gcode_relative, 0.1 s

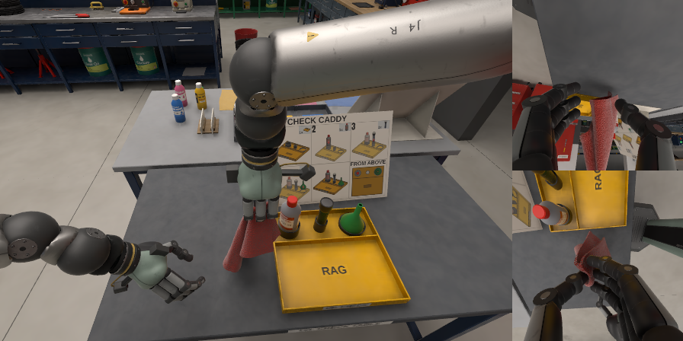R 447 38 264, -1 0 -100, -98 -18 1, 2, tips 0 -21 144, 23 -6 144, 0 -1 146, -23 -6 144. L 379 194 108, 27 -56 -79, 90 43 0, 52, tips 0 36 145, 23 -34 146, 0 -34 147, -23 -34 147. Base. Camera 137 11 677, 72 8 -69, 11 -99 0

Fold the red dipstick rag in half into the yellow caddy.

T1 G91 G1 X0.0 Y0.0 Z0.0 A0.0 B0.0 C0.0 S0.0
T2 G91 G1 X0.0 Y0.0 Z0.0 A0.0 B0.0 C0.0 S51.4
